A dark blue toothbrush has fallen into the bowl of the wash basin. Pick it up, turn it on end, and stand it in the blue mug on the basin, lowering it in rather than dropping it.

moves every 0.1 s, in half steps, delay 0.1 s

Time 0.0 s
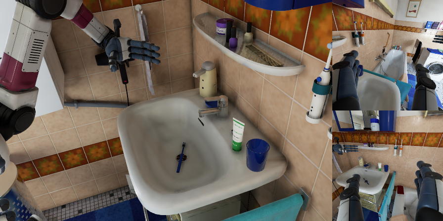C535 R428580320583507556556490418126t500425645i523574647m500574647r477574647e328567228 L469587444555507417417496444126t500576645i523426647m500426647r477426647e418532434

hold
Li500498499r500498499
Li500490495r500490495
Li500486493r500486493
Li500480489r500480489
Li500485491r500485491
Li500487491r500487491
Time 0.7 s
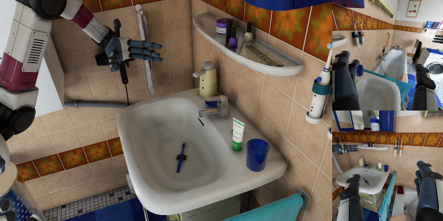C535 R428580320583507556556490418126t500425645i523574647m500574647r477574647e328567228 L469587444555507417417496444126t500576645i523408638m500426647r477408638e418532434

Li500491493r500491493
hold
Lt500499500m500501500
L501510504503502497500t500491500m500509500
L500526513506504493500t500488500m500512500
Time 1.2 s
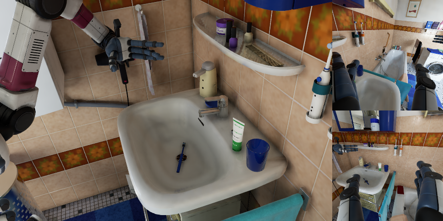C535 R428580320583507556556490418126t500425645i523574647m500574647r477574647e328567228 L469587444555507417417497444126t500575645i523399630m500427647r477399630e418532434

L503548524514504487500t500489500m500511500
L505570535522506483500t500491499m500511499e526536547
L505588539529508479500t500493500m500511500e533546551
L508602544535508479500t500494500m500511500e535550552
L511608543543506479500t500494500m500505500e534548541
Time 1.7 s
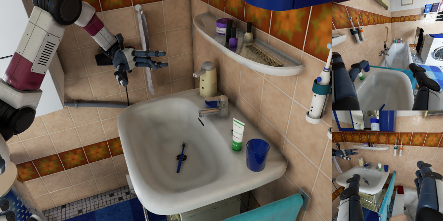C535 R428580320583507556556490418126t500425645i523574647m500574647r477574647e328567228 L470604452552514416415519451096t500560645i523399630m500446647r477399630e424539444

L510610538549506483500t500493499m500504500e532542526
L511606532554504487500t500492499e531534507
L514602529557500491500t500499500i500499499m500508500r500499499e548532479
L516598523560498495500t500490501i500502501m500523498r500502501e560530453
L518594518563496499500t500497500i500499499m500499500r500499499e552520442
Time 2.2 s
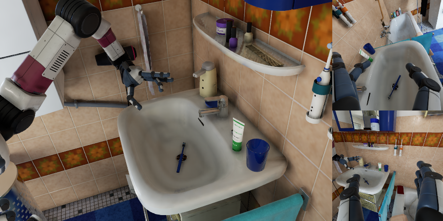C535 R428580320583507556556490418126t500425645i523574647m500574647r477574647e328567228 L474633461553544427418549471081t500553645i523399630m500455647r477399630e434551449

L519588512564496502500i500497497m500493500r500497497e542510435
L520584510565492504500i500497498r500497498e538506426
L522582504564490508500i500496496r500496496e536508421
L523578500564488510500i500497497r500497497e531506413
L523576498563486512500i500498498r500498498e535518402
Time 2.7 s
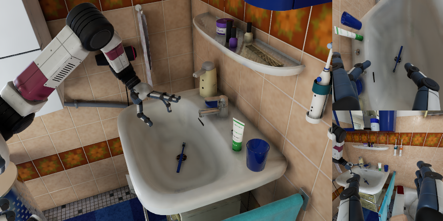C535 R428580320583507556556490418126t500425645i523574647m500574647r477574647e328567228 L480658465554577466418557498079t500549645i523399630m500453646r477399630e445555432

L524576495561486513500e542536385
L528582491560486517500e548566372
L530588490558486523500
L530590490545490530500
L529586492527496537500
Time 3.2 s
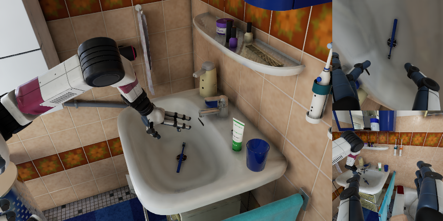C535 R428580320583507556556490418126t500425645i523574647m500574647r477574647e328567228 L486680465541590517409539516079t500549645i523397629m500452646r477397629e455568403

L527570500508502536500
L524550505494506529500
L519536508483508528500
L512532510475508528500
L507528510473506528500
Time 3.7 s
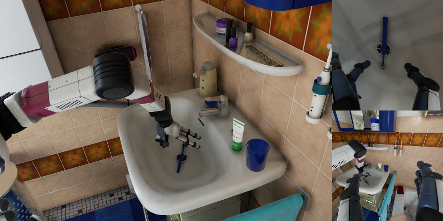C535 R428580319583507556556490418126t500425645i523574647m500574647r477574647e328567228 L492696465514598516403510520079t500549645i523397629m500452646r477397629e460580405

L505522512475502522500
L502518509482500513500
L500518508
L501514504
L501506502
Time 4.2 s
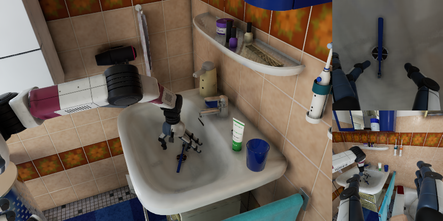C535 R428580320583507556556490418126t500425645i523574647m500574647r477574647e328567228 L492702467500600500402500521079t500549645i523397629m500452646r477397629e463591414

hold
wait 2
L499502498
L497504495
L496506493
L496508493
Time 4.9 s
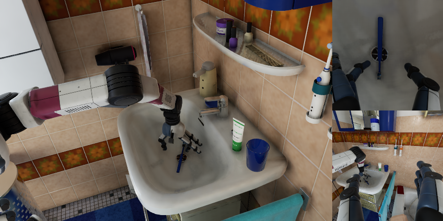C535 R428580320583507556556490418126t500425645i523574647m500574647r477574647e328567228 L492702467500600500402500521079t500549645i523397629m500452646r477397629e463592414

L497508495
L499510498
L500512500
L500512500
L500512500
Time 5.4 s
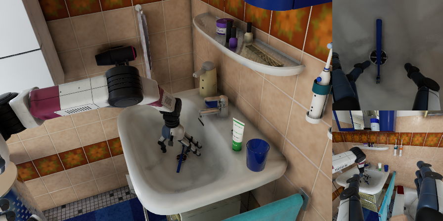C535 R428580320583507556556490418126t500425645i523574647m500574647r477574647e328567228 L491705466500600500402500521079t500549645i523397629m500452646r477397629e463593414

L500512500
L500512500
L500512500
L500512500
L500510500
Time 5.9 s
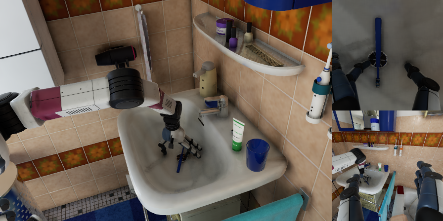C535 R428580320583507556556490418126t500425645i523574647m500574647r477574647e328567228 L491708466500600500402500521079t500549645i523397629m500452646r477397629e463595415

L500510500
L500500500
hold
hold
hold
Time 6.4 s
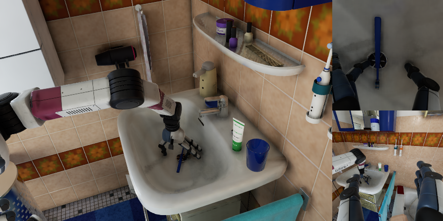C535 R428580320583507556556490418126t500425645i523574647m500574647r477574647e328567228 L491709466500600500402500521080t500549645i523397629m500452646r477397629e463595416

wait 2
L500498500t500497500m500504500
L498498499498500499500t500498500i500501501r500501501
L496502501t500493500i500504503m500511500r500504503
L491510502499500498500t500491500i500506505m500514500r500506505
L491516502499500496500t500496496i500499499m500506492r500499499
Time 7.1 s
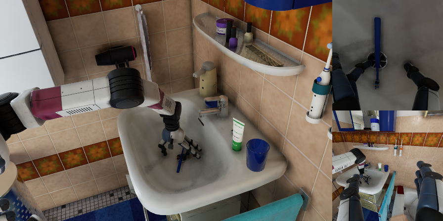C535 R428580320583507556556490418126t500425645i523574647m500574647r477574647e328567228 L491709466501600499402501521073t500547645i523399630m500457646r477399630e463595416

L494520500t500493491m500507484
L496522501t500491486m500504486
L500520500499500496500t500489488m500507492
L502514499m500509498
Lt500494496m500501499
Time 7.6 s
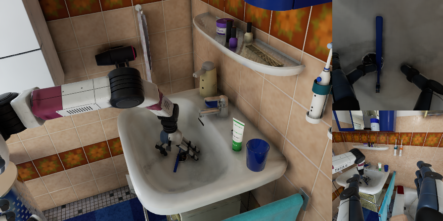C535 R428580320583507556556490418126t500425645i523574647m500574647r477574647e328567228 L489712466502600499402502521048t500535633i523398629m500470631r477398629e463596418

Lt500497499
Lt500497501
Lt500493501m500498500
Lt500494501
hold
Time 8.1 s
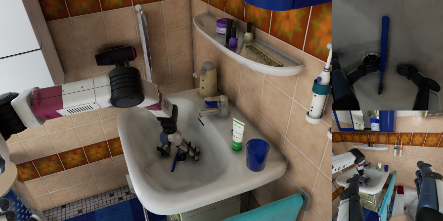C535 R428580320583507556556490418126t500425645i523574647m500574647r477574647e328567228 L489713466503600499402503521038t500527629i523398629m500471630r477398629e463596419

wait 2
Lt500499500
Lt500503500m500501500
Lt500500499i500502502m500505499r500502502
Lt500499500i500499500m500503500r500499500
Lt500497500m500505500
Lm500504501
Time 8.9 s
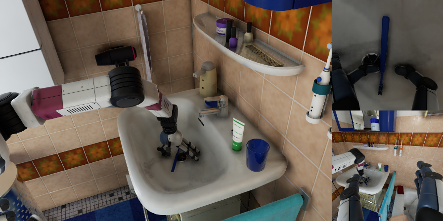C535 R428580320583507556556490418126t500425645i523574647m500574647r477574647e328567228 L489713466503600499402504521032t500524629i523398630m500474630r477398630e463596419

Lt500498500m500504500
Lt500498500m500505500
Lt500500499i500499499m500503499r500499499
Lt500497498i500501501m500507497r500501501
Lt500501499i500499499m500502499r500499499
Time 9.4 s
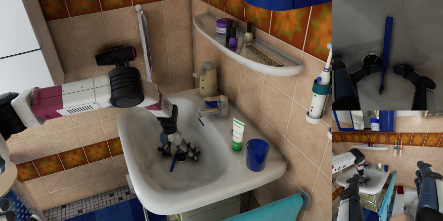C535 R428580320583507556556490418126t500425645i523574647m500574647r477574647e328567228 L489713466503600499402504521024t500521629i523399631m500480630r477399631e463596419

Lt500498499i500500499m500505499r500500499
Lt500501500i500498498m500500501r500498498
L500504500t500497499i500500499m500504499r500500499
L500508500t500497501i500496496m500502502r500496496
Lt500496501m500503502r500496496
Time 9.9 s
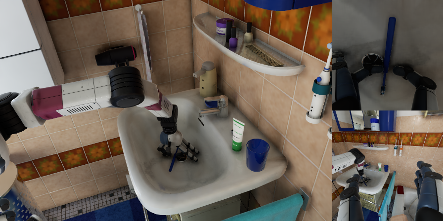C535 R428580320583507556556490418126t500425645i523574647m500574647r477574647e328567228 L489713466503600499402504521018t500520628i523401633m500484629r477401633e463596419

Lt500496501m500503502
Lt500496500i500497497m500505500
Lt500496500m500505500
Lt500501500m500501499
Lt500498499i500498498m500505497r500497497
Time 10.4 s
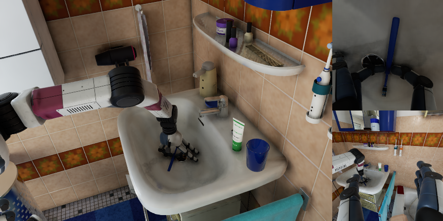C535 R428580320583507556556490418126t500425645i523574647m500574647r477574647e328567228 L489713466504600499402504521009t500515629i523401632m500489631r477402633e463596419

Lt500496497i500501501m500509494r500500499
Lt500493496i500504504m500512493r500503503
Li500507505m500510494r500505504
Lt500493496i500508506m500511494r500506504
Li500506505r500507505
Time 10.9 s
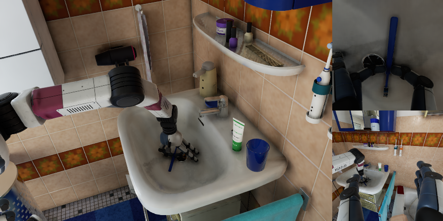C535 R428580320583507556556490418126t500425645i523574647m500574647r477574647e328567228 L490713466505600499402505521007t500515628i523402633m500490630r477404635e463596420

Li500506505
Lt500493497r500507505
L498502501i500508506
L496496501
L496486501
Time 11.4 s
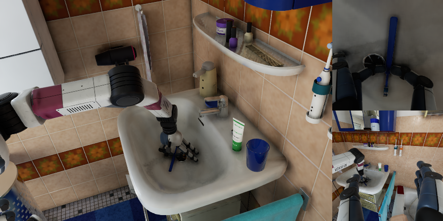C535 R428580320583507556556490418126t500425645i523574647m500574647r477574647e328567228 L490713466505600499402505521007t500514628i523405635m500490630r477407637e463595420

L498472499
L504452495i500503502r500503502
L509434490504502499500e495456465
L513418483509508496500e490440449
L522404473517514490500e482426432
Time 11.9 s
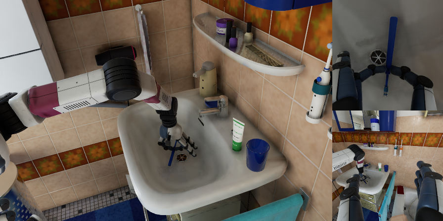C535 R428580320583507556556490418126t500425645i523574647m500574647r477574647e328567228 L491701465505600501403505523007t500514628i523411640m500490630r477413641e462588416

L529398465523520486500i500501501e473420421
L533402459527522485500
L538406455527524485500
L543412452527524485500
L546416451528526483500e457458419
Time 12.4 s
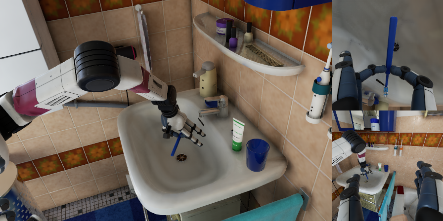C535 R428580320583507556556490418126t500425645i523574647m500574647r477574647e328567228 L500675455521596520410511542007t500514628i523413641m500490630r477413641e454568396

L549420447528526481500e455464425
L551424446528526481500
L555428447528528481500
L557432448528528481500
L557434446526530481500
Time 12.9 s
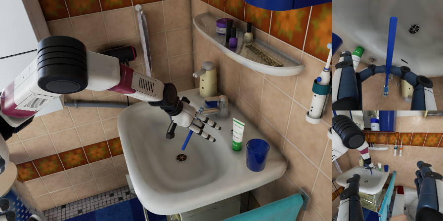C535 R428580320583507556556490418126t500425645i523574647m500574647r477574647e328567228 L513654441544583535426511566007t500514628i523413642m500490630r477413641e442558379

L560438445526530481500
L561442447526530481500
L566446446525530478500
L572446446524532476500
L573450448524532476500e509488563
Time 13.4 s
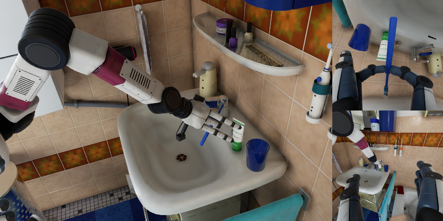C535 R428580320583507556556490418126t500425645i523574647m500574647r477574647e328567228 L530638426568563537448505585007t500514628i523413642m500490630r477413641e436546387

L577454450524532476500e517504549
L580462454522532475500
L583472459522532473500
L582480468520530475500
L576492476517528478500
